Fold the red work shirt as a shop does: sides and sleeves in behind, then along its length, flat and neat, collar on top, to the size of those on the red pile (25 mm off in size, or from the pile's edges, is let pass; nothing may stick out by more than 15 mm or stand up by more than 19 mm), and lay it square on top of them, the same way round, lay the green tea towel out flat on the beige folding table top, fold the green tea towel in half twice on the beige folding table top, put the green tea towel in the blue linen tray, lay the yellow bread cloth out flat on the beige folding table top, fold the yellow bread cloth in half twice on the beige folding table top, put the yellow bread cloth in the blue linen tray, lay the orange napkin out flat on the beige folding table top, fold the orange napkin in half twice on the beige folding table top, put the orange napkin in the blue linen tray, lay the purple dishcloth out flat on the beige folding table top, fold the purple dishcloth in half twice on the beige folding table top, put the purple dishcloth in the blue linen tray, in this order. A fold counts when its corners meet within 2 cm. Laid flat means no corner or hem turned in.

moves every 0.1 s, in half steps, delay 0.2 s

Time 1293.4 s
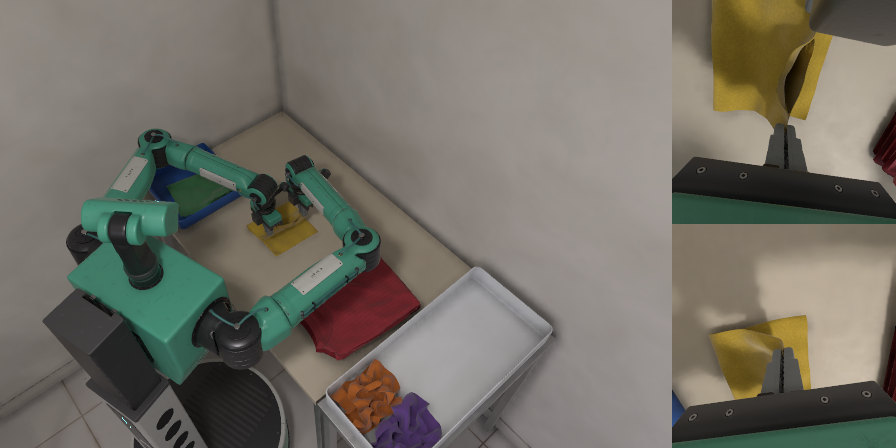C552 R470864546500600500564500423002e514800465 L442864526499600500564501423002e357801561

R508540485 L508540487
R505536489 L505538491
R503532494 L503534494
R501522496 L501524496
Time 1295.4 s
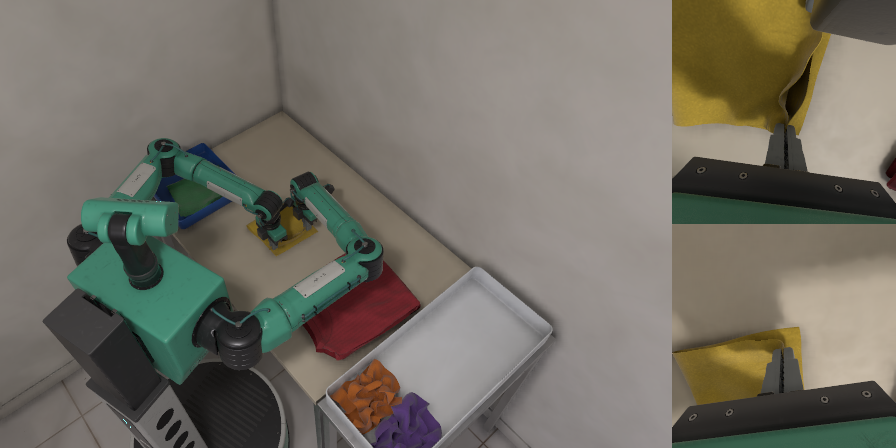C552 R472878543500600500564500423006e516808462 L445878523499600500564501423002e361810560

hold
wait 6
R499498496 L499498496
R501496494 L501496496
R505490491 L503490494
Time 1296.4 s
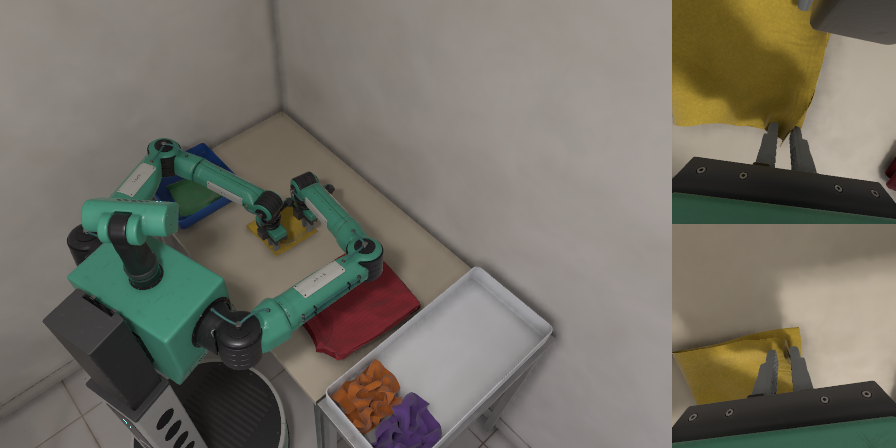C552 R472878543500600500564500423016e516808462 L445878523499600500564501423016e361810560

R507484491 L505486491
R507480489 L507482489
R507478489500500500511 L507478491500500500511
R507474491 L505474493
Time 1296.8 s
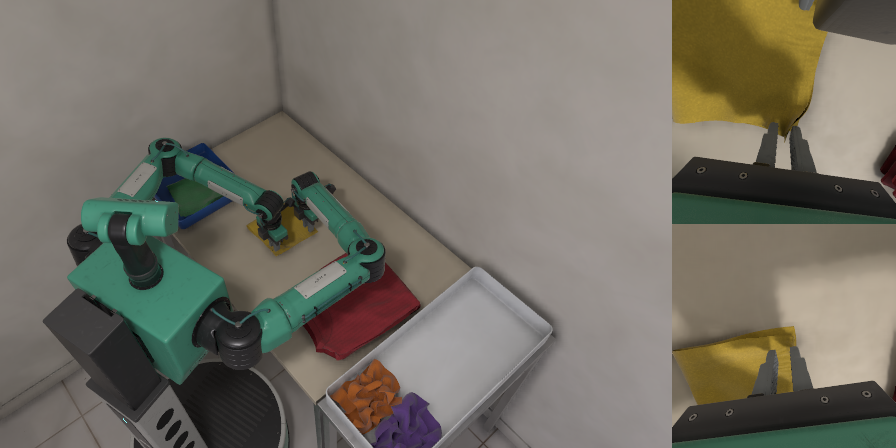C552 R474876542500600500564500423016e517807461 L446876521499600500564501423016e362809559

R505472493500500500509 L503472494500500498509
R501474496 L501474494
R499478496500500500503 L499478496500500500504
R499484496 L500484498
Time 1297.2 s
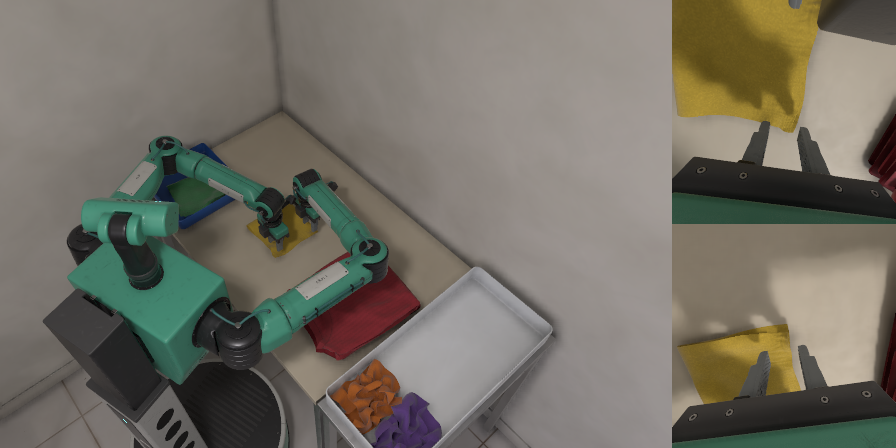C552 R475870540500600500564500423036e519804459 L447871520500600500564500423036e363806559

R500490498 L500490498
hold
hold
hold
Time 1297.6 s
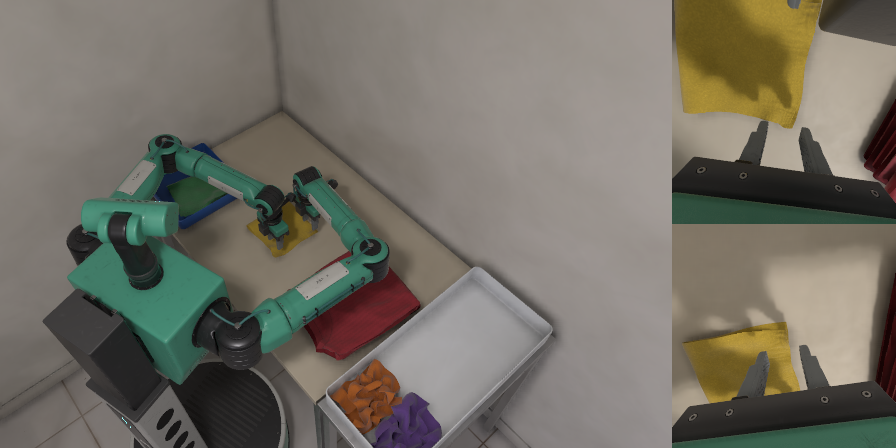C552 R475868540500600500564500423039e519803458 L447869520500600500564500423040e364805559

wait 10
R498500498500500500504 L500500498
R498504500 L500504500502500502504
R496512503502500502500 L500512500
R494518503505500503505 L500518500505500503505
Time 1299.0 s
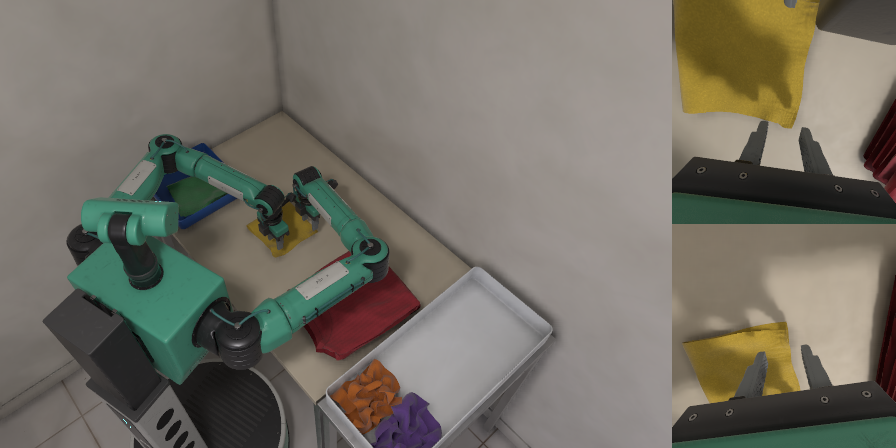C552 R475869540500600500564500423043e519803459 L447869520500600500564500423040e364805559

R492524503505500503500 L500524500505500503500
R493526505505500503500 L500526500505500503500
R493528505505500503500 L498528500505500503500
R495528505 L500528500
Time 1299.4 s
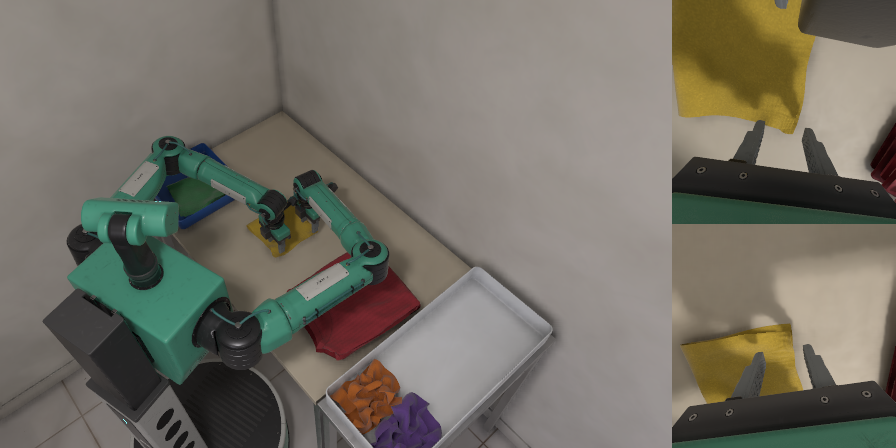C552 R474873541498600502564503423048e519806458 L448873520497600503564504423049e366806559

R496526503 L500528498
R498520500502500500504 L500522498500500500504
R498514498 L498514500
R498510498 L498508500502500500497
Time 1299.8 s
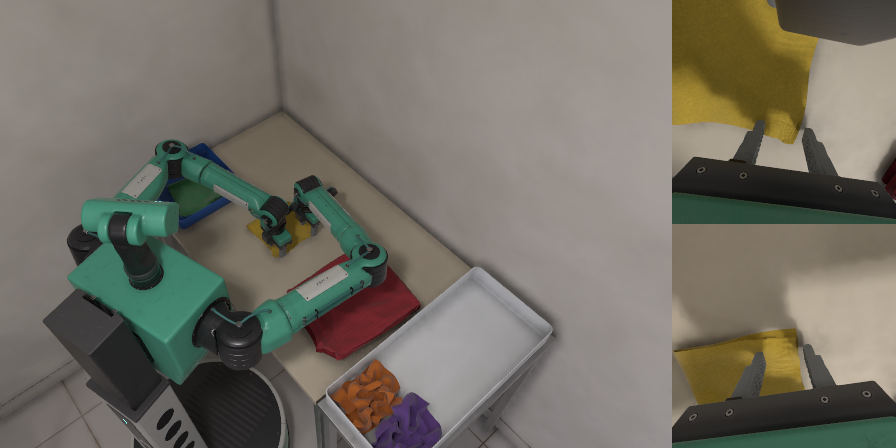C552 R473880542496600504564505424052e519810459 L448880520496600504564506423053e368810558

L498504498
hold
hold
R498498498500500500503
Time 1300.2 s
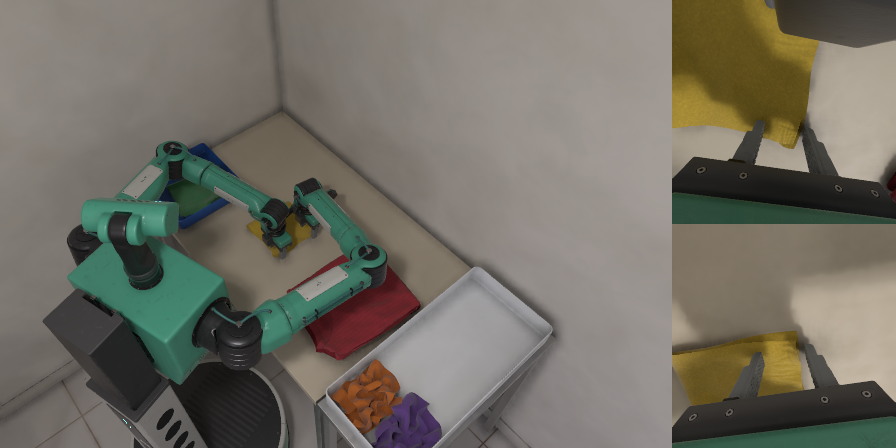C552 R473881542496600504564506424052e518811459 L448881520496600505564507423050e368810557

R498498498500500500503
R500498498500500500494
hold
hold
hold
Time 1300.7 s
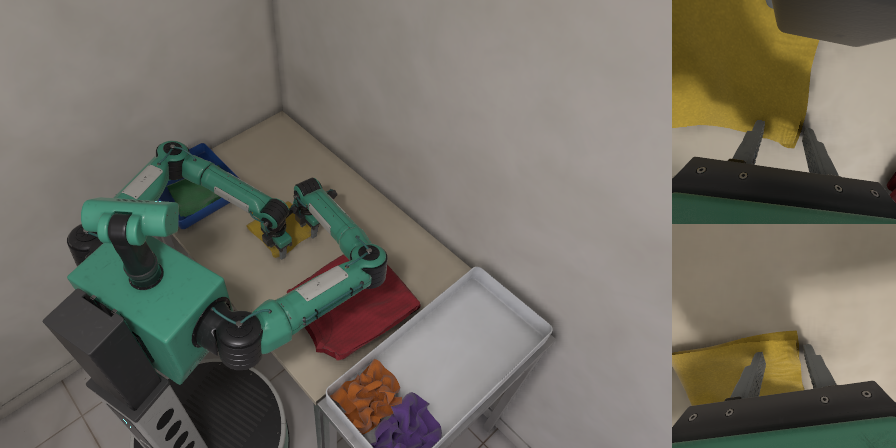C552 R473881542496600504564506424049e518811459 L448881520496600505564507423050e368810557

R498500498 L500502500
R498506500 L498506500
R498512500 L498510498
R498514500 L498512498
R498512498 L498514498
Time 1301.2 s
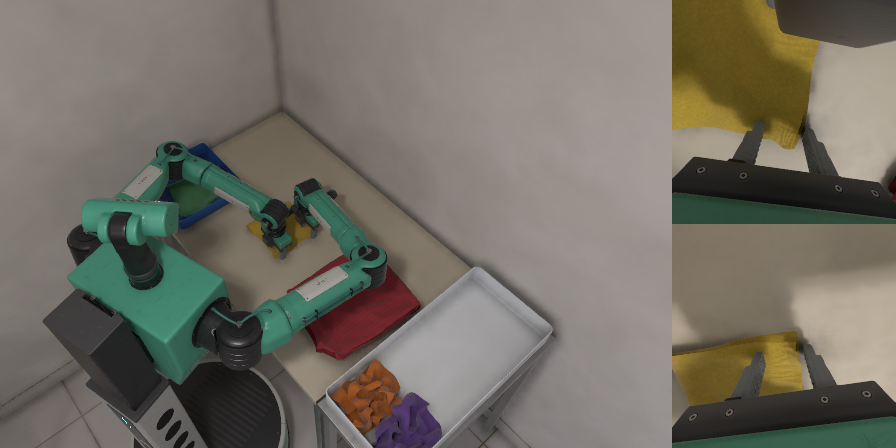C552 R473882542496600504564506424049e518811459 L448882521496600505564507423050e368811557

R498514498 L498516500
L498514500
R498516498
hold
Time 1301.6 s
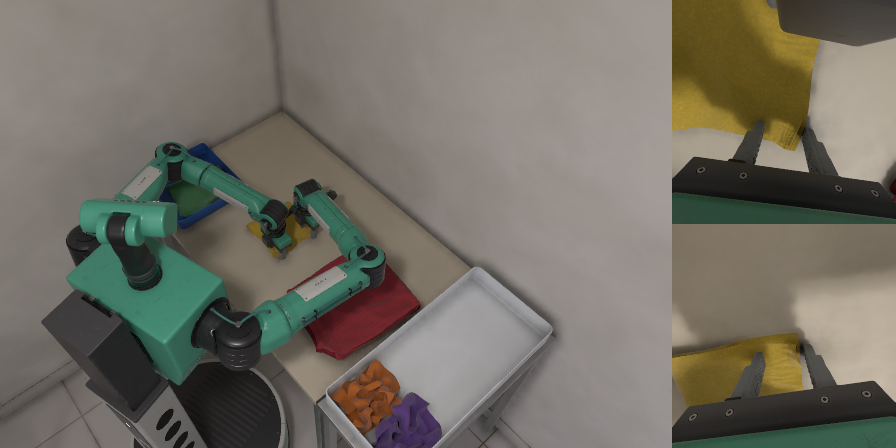C552 R473883542497600504564505423050e518812459 L448883521497600505564506423049e367811557

R498514498 L498512500
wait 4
R498512498
hold
hold
L498510498500500502500
R498514498500500502500 L498512498500498500500
L498512498500498500500
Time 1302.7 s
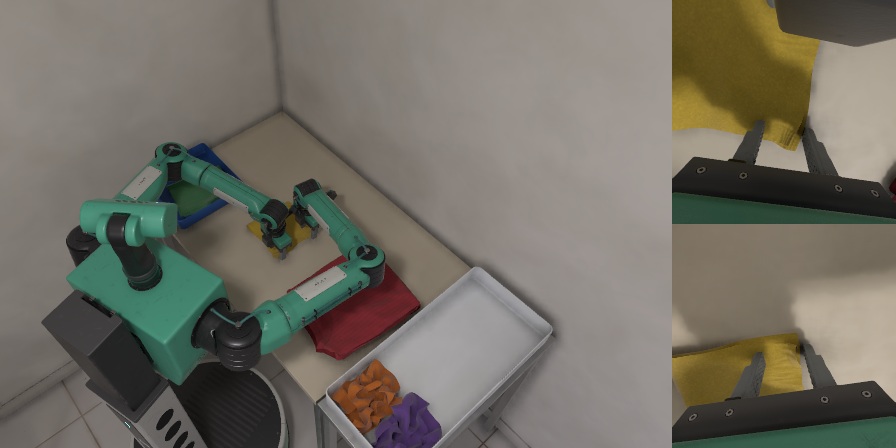C552 R473883542497600504564505423050e518812459 L448883521497600504564506423049e367812557

hold
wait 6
R498514498500500502500 L500512500498500500500
R498514498498500500500
L498512500498500498500
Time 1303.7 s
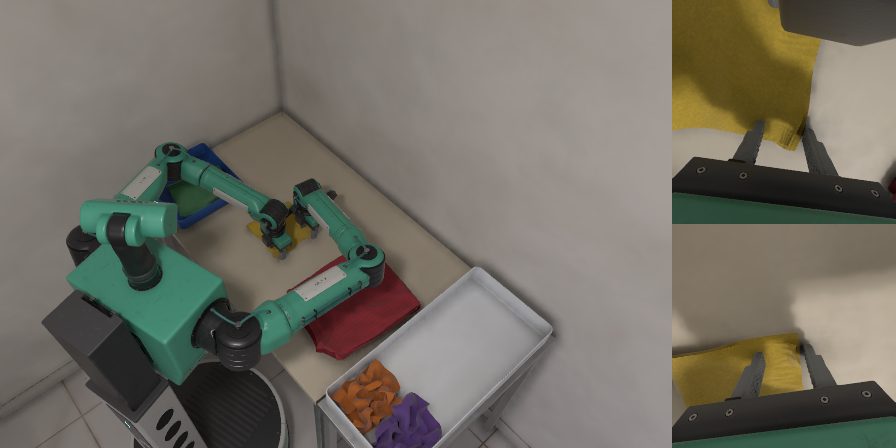C552 R473883542497600503564504423050e517812460 L448883520497600504564505424049e367812558

hold
hold
hold
hold
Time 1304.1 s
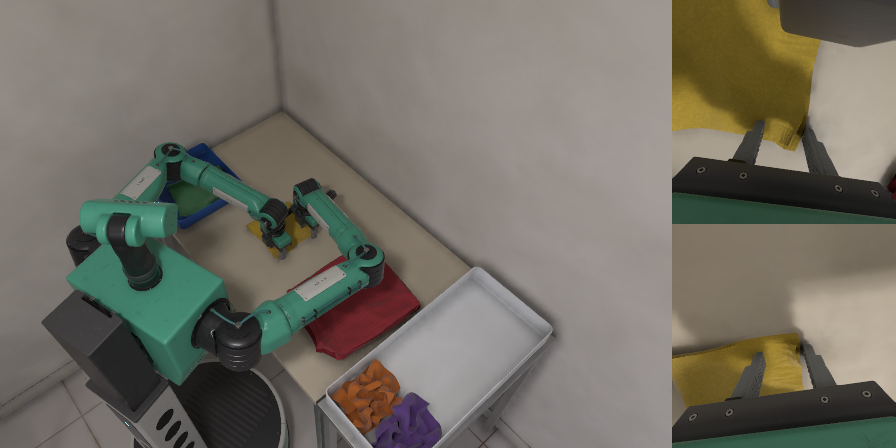C552 R473883542497600503564504423049e517812460 L448883521498600503564504424050e366812558

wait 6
R498516498
L498514498498500500500
hold
R498516498498500500500
R498516498498500500496 L498514500498500500496
R496516501 L496516503
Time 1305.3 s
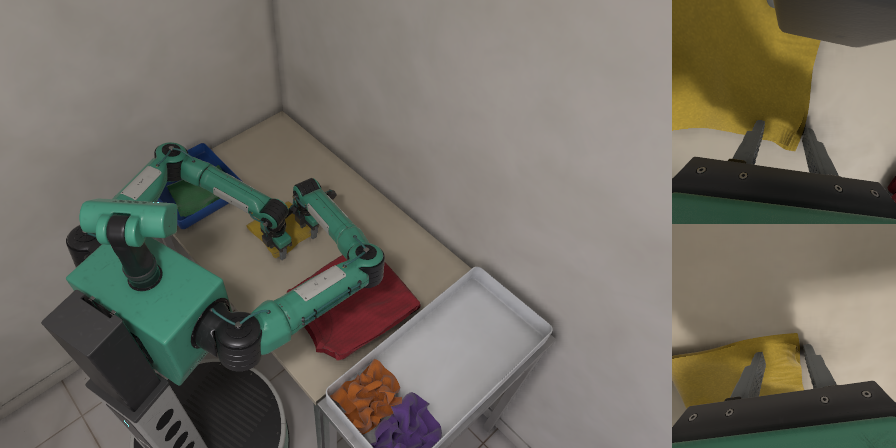C552 R473883543498600503564504423049e517812460 L448883521497600503565505424050e367812558

R496516501500500500495 L494514503500500500494
R494516503 L495514505
R496518501498500500496 L494514503498500500497
R494516503 L495516505498500500500
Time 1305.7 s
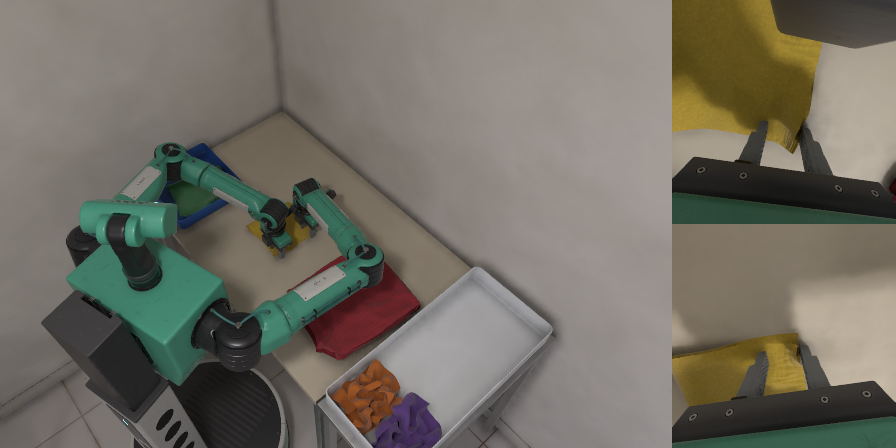C552 R473883543497600503564504423041e517812460 L447883521497600504565505424040e367812558

R494516503500498500495 L495514505500500500496
R494516503 L493514505
R496518503500500500496 L493514505500500500496
R494516503 L493516505
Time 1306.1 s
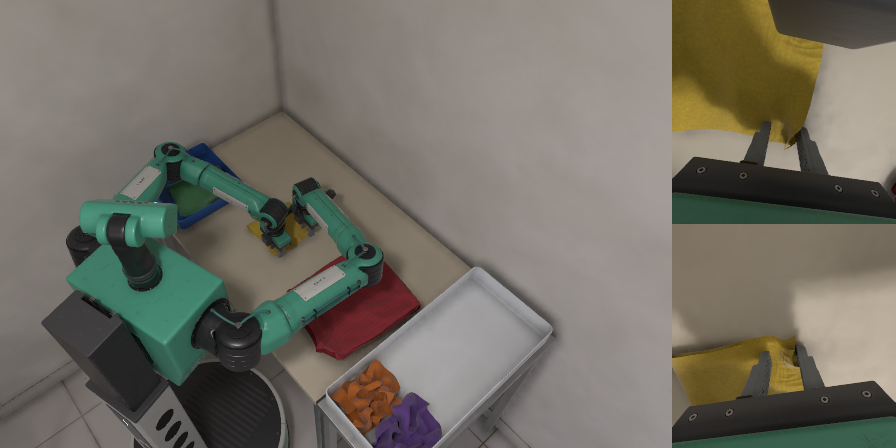C552 R472883544497600503564505424033e516812461 L447883522496600505565506424033e366811558

R494516503498500500495 L493514505500500502495
R493516505500500500500 L493514505
R494516503500500500496 L493516505500500502494
R496516503500500502500 L493514505500500502500
